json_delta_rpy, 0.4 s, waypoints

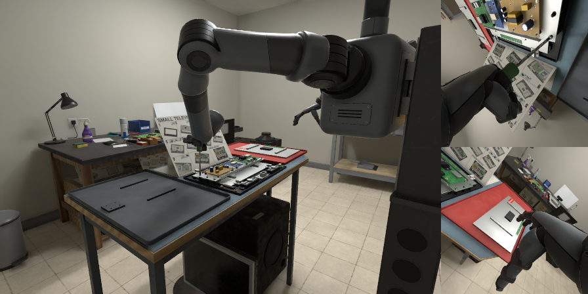R 469 -515 183, 0 0 -100, 98 21 0, 96, tips 17 -26 116, 31 121 114, 6 122 115, -20 122 111. L 656 211 171, 92 32 -24, -22 90 37, 0, tips 23 -36 94, 25 -44 68, 6 -40 66, -13 -38 59. Base. Camera -164 804 370, 70 -68 -22, -70 -72 -1

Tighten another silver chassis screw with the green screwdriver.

{"right": {"position": {"x": 0.7, "y": -0.1, "z": -0.4}, "thumb": {"thumb_x": -0.2, "thumb_y": -3.4, "thumb_z": -1.8}, "index": {"index_x": -0.5, "index_y": -0.3, "index_z": 0.5}, "middle": {"middle_x": 0.0, "middle_y": 0.0, "middle_z": 0.1}, "ring": {"ring_x": -0.4, "ring_y": -0.2, "ring_z": 0.1}}, "left": {"position": {"x": 1.6, "y": -11.1, "z": -3.4}, "rotation": {"roll": -0.2, "pitch": 0.2, "yaw": -10.1}, "thumb": {"thumb_x": 0.0, "thumb_y": -0.6, "thumb_z": 0.0}, "index": {"index_x": 0.0, "index_y": -1.4, "index_z": -3.8}, "middle": {"middle_x": 0.0, "middle_y": -1.8, "middle_z": -4.5}, "ring": {"ring_x": 0.1, "ring_y": -0.6, "ring_z": -0.2}}, "base": {"forward": 0.0, "left": 0.1, "turn_left": 0.0}}
